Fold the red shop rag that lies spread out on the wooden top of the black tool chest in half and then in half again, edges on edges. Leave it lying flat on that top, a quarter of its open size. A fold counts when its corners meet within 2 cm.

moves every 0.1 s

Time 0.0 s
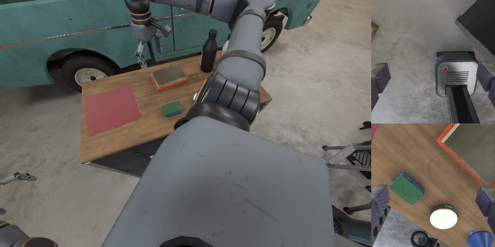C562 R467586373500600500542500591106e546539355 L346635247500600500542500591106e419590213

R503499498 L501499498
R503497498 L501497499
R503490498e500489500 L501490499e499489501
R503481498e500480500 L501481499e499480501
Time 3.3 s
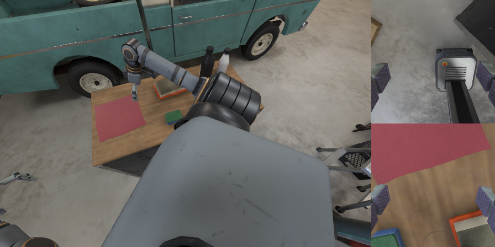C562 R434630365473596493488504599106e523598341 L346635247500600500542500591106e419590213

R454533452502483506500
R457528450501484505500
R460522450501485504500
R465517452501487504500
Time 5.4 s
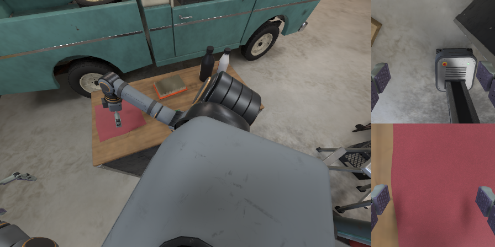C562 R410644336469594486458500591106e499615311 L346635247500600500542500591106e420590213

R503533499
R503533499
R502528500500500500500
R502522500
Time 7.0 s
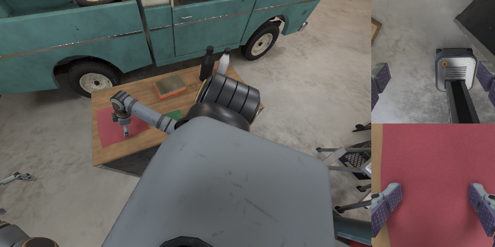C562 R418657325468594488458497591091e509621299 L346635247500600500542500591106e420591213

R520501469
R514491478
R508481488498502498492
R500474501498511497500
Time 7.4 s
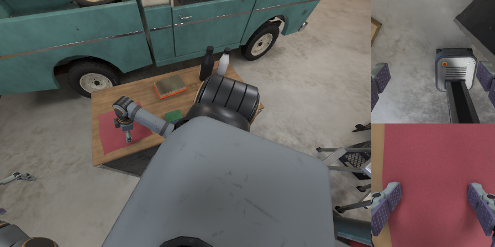C562 R422655317468594487459499591089e512623292 L346635247500600500542500591106e419590213

R494474511498521496489
R490479518497529495500
R489484521497534495494
R489488522498536495500
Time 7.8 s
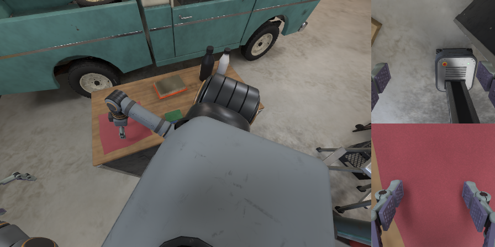C562 R420648322470595493485503599074e507621294 L346635247500600500542500591106e419590213

R489489522498537495493
R489490522499537495500
R489490522499537494493
R489490523499537494500
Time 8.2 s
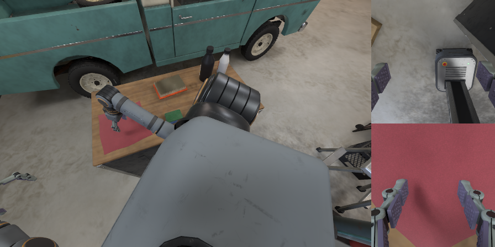C562 R416646328474597501521505598066e499619296 L346635247500600500542500591106e419590213

R489490522498537495493
R489490522498537495500
R490490522498536495493
R490489522499536495500
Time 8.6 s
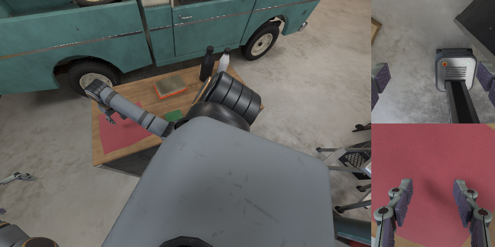C562 R412642336484598508563504578050e491615300 L346635247500600500542500591106e420590213

R490490521499535495496
R491490519499532495500
R493492516499528496500
R496494511500519498500
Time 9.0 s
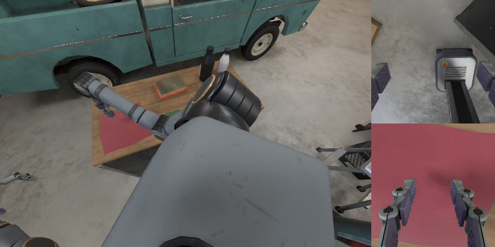C562 R409640343493599511587500550046e483610304 L346635247500600500542500591106e420591213

R498496505500510499500
hold
hold
hold
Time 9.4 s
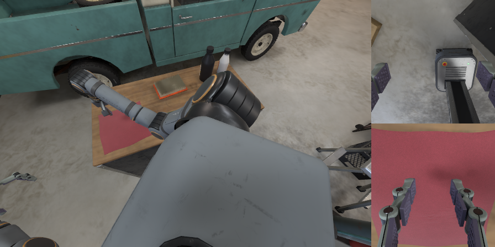C562 R408639344495599511591499542047e481609305 L346635247500600500542500591106e420591213

hold
R501513502
R500527504
R500536505
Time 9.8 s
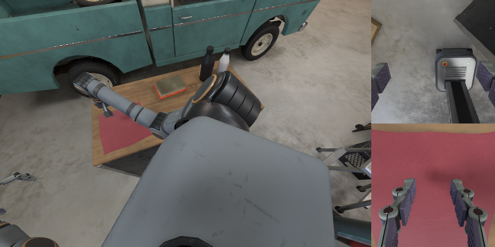C562 R408644345496599511591499542046e482609305 L346635247500600500542500591106e420591213

R500536505
R500530503
R501523501500499501492
R500513500
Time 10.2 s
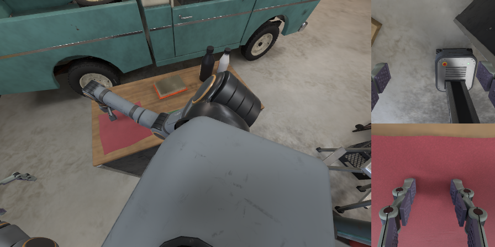C562 R408654346496599511591499542046e483610305 L346635247500600500542500591106e420591213

R500506501500500501484
R500501502
R501502503500500500490
R501502503
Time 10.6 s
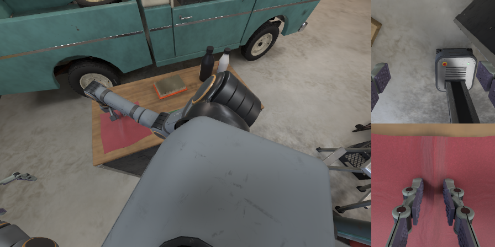C562 R407654347494599511591500543025e483610306 L346635247500600500542500591106e419591214

R500502504500500499490
R500502504
R500502504501500499490
R501503503
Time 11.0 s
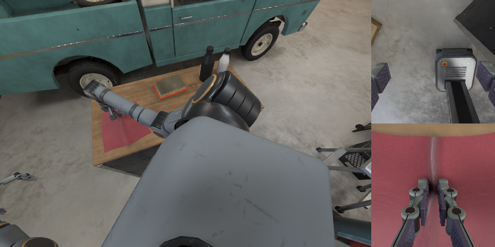C562 R406654348495599511590500543010e482609307 L346635247500600500542500591106e419590214

R501503503501500500494
R501503503500500500495
R501503504
R501503503
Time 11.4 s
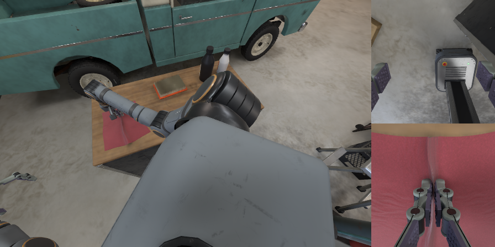C562 R406655349495599511590500543002e482609308 L346635247500600500542500591106e419590214

hold
hold
R492495503500500501500
R482486505
R467475507499500504500
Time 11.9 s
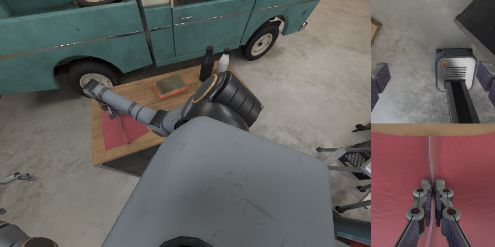C562 R405654349494599511590500543002e480607308 L346635247500600500542500591106e419590214

R456466506498500506500
R450462503497500508500
R451461499496500508500
R459464495496500509500
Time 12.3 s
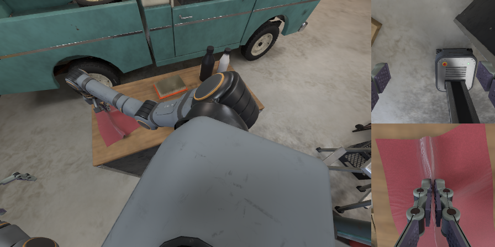C562 R389643351488599508590508542002e470596311 L346635247500600500542500591106e420591213

R472470494496500509500
R495482503497500507500
R517494514
R537504527
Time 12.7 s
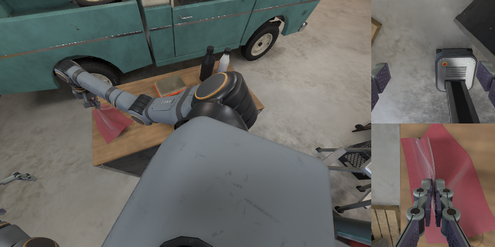C562 R384636352480598504589516542002e469593314 L346635247500600500542500591106e420591213

R549508535
R554509541500500501500
R555509545500500501500
R553509549499500501500
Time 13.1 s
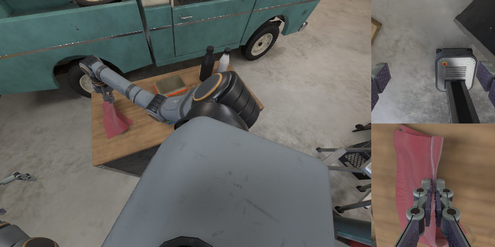C562 R399639364479598504589518542002e481601321 L346635247500600500542500591106e420591213

R551508551499500502500
R547509554499500502500
R543509557499500502500
R538511560499500502500
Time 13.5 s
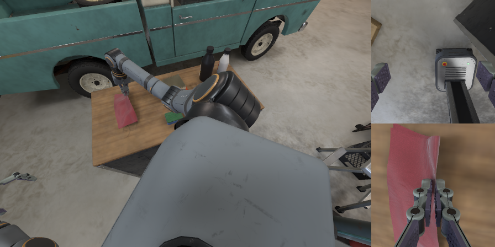C562 R413642379477597503589520542002e494600332 L346635247500600500542500591106e420590213

R533512562499500502500
R528514559499500503500
R523514553
R518515541
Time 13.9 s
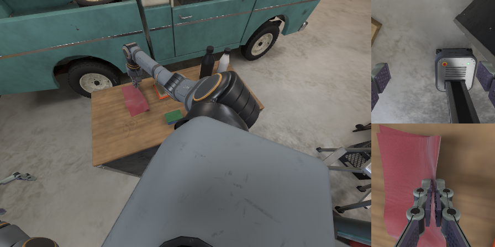C562 R424648401474597500588523541002e495592341 L346635247500600500542500591106e419591213

R513514528501501501509
R506508513
R500501503501500500521
R496496497501500500500
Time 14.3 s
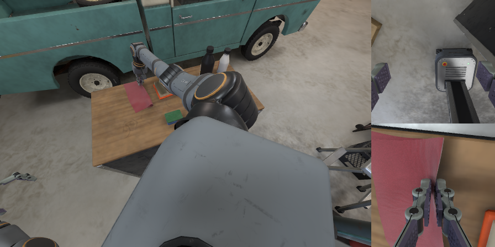C562 R427651408473596500588524541009e492586343 L346635247500600500542500591106e420591213

R494495494
hold
hold
hold
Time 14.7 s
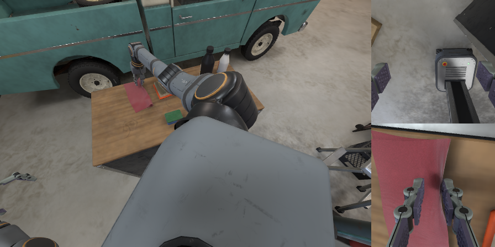C562 R425651408474596501588524541024e491585343 L346635247500600500542500591106e420591213

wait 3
R501498497
R501497496
hold
hold
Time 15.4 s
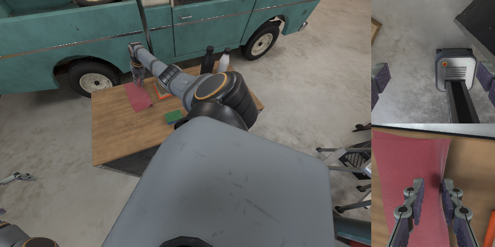C562 R425650407473596501588524541024e491586343 L346635247500600500542500591106e420591213

R502498497
hold
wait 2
R504487497500500500503
R507476496500501500506
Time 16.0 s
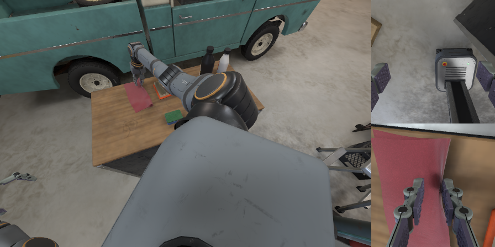C562 R425650407473596501588524541024e491586343 L346635247500600500542500591106e420591213

R506468492502504499500
R502469485503510498511
R494480474505519495500
R488492464507527493511
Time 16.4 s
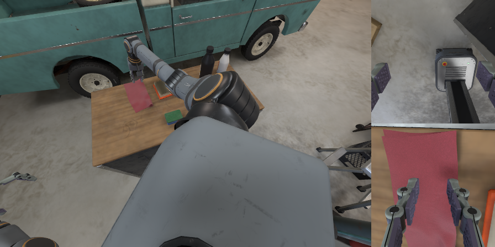C562 R426641404476597506592521534037e496591342 L346635247500600500542500591106e419591213

R483502457509533492500
R481506454510536491512
R481507454510537491500
R482507454510537491512
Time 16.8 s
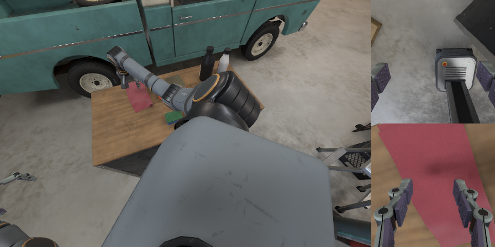C562 R421642392489597521599511503054e491600331 L346635247500600500542500591106e420590213

R482506454510537491500
R482507453511537491511
R482507453511537490500
R483506454510536491508
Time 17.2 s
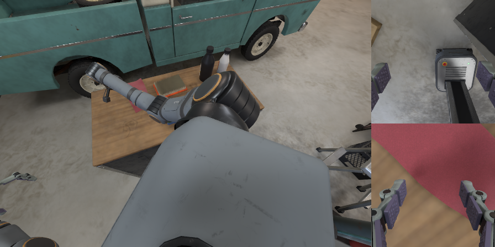C562 R414646376513594532591502458070e478600317 L346635247500600500542500591106e420591213

R485504458509532491500
R487504464508527493500
R493502476506518495500
R497500487
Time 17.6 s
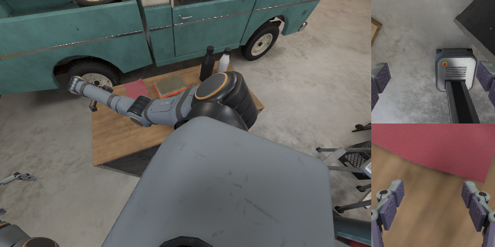C562 R409647364532589534573500432076e466592311 L346635247500600500542500591106e420591213

R501499495
hold
hold
hold
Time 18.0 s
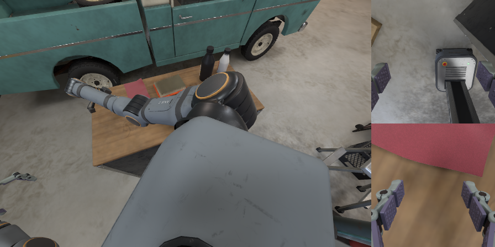C562 R409648363534588534571500430076e464590310 L346635247500600500542500591106e420591213

hold
hold
R503499501
hold
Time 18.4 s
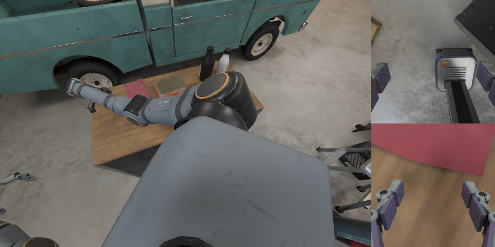C562 R409648364533588534571500430076e465590311 L346635247500600500542500591106e420591213

hold
hold
hold
R504499505497503505496
R506499511494506509491
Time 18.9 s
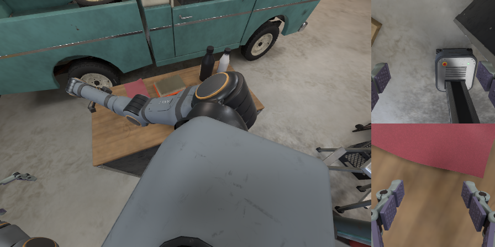C562 R409648364533589533571500429076e465590311 L346635247500600500542500591106e420591213

R508500518491509513500
R509500522490510515488
R509501523489511517500
R509500523489511518495
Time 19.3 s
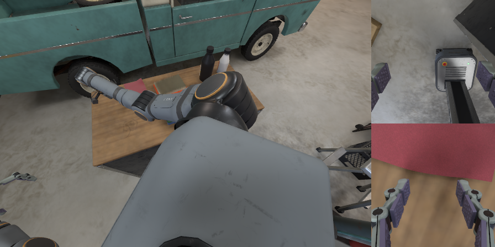C562 R411648370522595520563503422062e470593318 L346635247500600500542500591106e420591213

R509499523488511518500
R509499523488511518494
R509499524488511518500
R509499524489511518495
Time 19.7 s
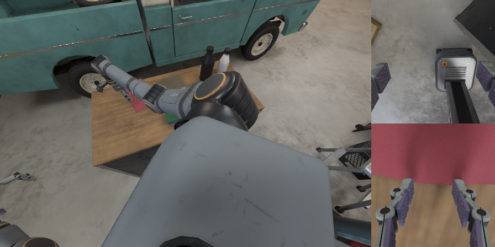C562 R413649378504600506552503414052e478594327 L346635247500600500542500591106e420591213

R508500523489510517500
R508501521490510515500
R506505516492508513500
R505509511494506510500
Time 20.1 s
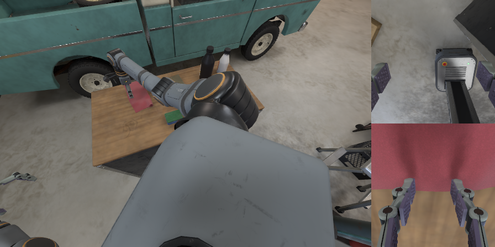C562 R415650385486599495542501409047e485592334 L346635247500600500542500591106e420591213

R503513506
R503514502498502503492
R501510501
R500505501500500500486
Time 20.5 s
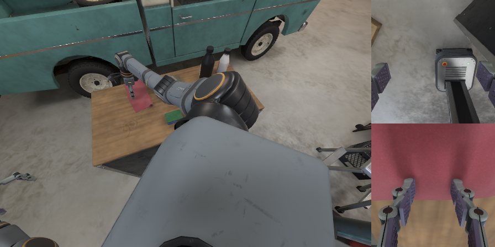C562 R416654387481598492539500408047e486592336 L346635247500600500542500591106e420591213

R500502502
R500502502500500499490
R500502502
R500502502500500500505
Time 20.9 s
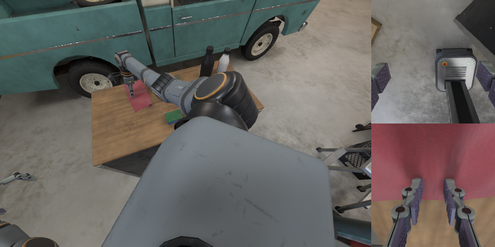C562 R415654389481598492539500408027e484589337 L346635247500600500542500591106e419590213

R500502502500500500500
R500502502500500500512
R500502503
R500502502500500500509
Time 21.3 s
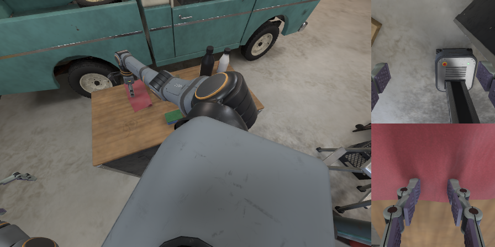C562 R414654391481598492539500408039e482587337 L346635247500600500542500591106e419590213

R500502502
R500501502
R500501502
R500500502
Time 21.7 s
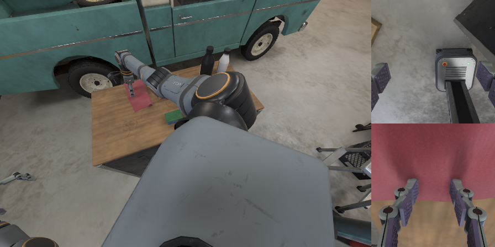C562 R414654392481598492538500408046e480584338 L346635247500600500542500591106e419590213

R501493500
R502484497501499499517
R501478492503498495500
R501475486504496492534
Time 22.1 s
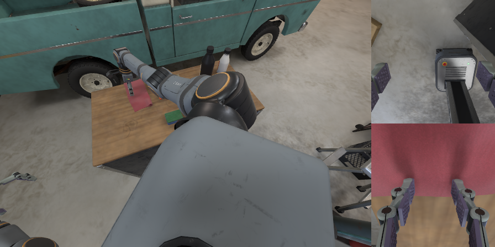C562 R414651391482598493539500408054e482585337 L346635247500600500542500591106e420590213

R500477481505494489500
R500481479506493488524
R499485481506494488500
R500489485505495490500
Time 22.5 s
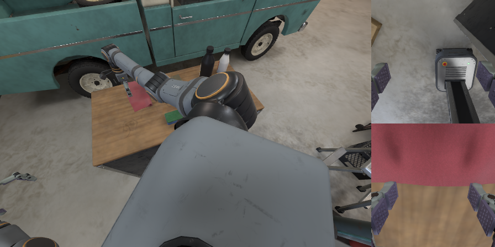C562 R413645386494600498545501411090e479587334 L346635247500600500542500591106e420591213

hold
R501495494501498497500
R502497497
hold
